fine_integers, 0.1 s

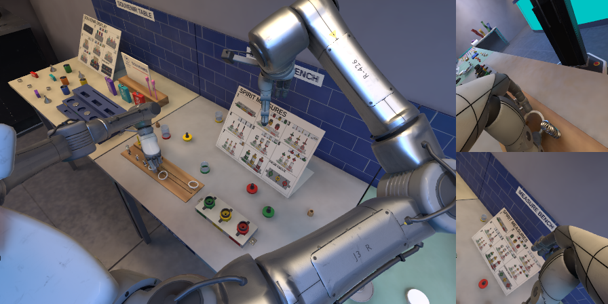R 601 -207 499, 0 0 -100, 100 0 0, 104, tips 9 -10 133, 25 112 135, 7 113 135, -11 113 131. L 656 260 16, -3 -3 -100, 68 74 -4, 21, tips 15 -24 122, 18 -75 123, 7 -48 70, -11 -45 62. Base. Camera 56 -300 892, 66 24 -72, 35 -94 1
60079,-20699,49917,-22188,-22201,20,10370,877,-993,13308,2489,11226,13491,651,11268,13534,-1138,11309,13134,65649,25980,1646,-11349,-29083,564,2105,1529,-2385,12224,1766,-7464,12329,684,-4755,7001,-1103,-4511,6208,0,0,0

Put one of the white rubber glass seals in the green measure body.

60019,-20589,49987,-22196,-22208,32,10370,878,-985,13311,2491,11221,13493,655,11266,13535,-1140,11305,13136,65410,26011,2776,-11384,-29104,611,644,1514,-2938,12112,1837,-6929,12203,683,-4853,6762,-1101,-4521,6120,24,8,1
